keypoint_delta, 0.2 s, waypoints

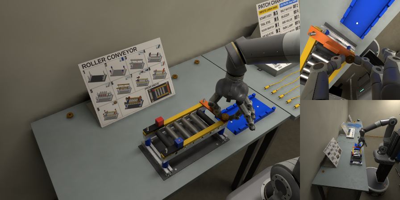R 291 691 666, 3 100 -2, 92 -4 -39, 24, tips 0 -25 175, 30 100 174, 0 22 178, -30 103 173. Base. Camera 1635, -1 67 74, 100 1 0

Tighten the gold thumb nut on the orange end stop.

R500500500513500495486501506t500509497i500499500m500485495r500497502 B500500500
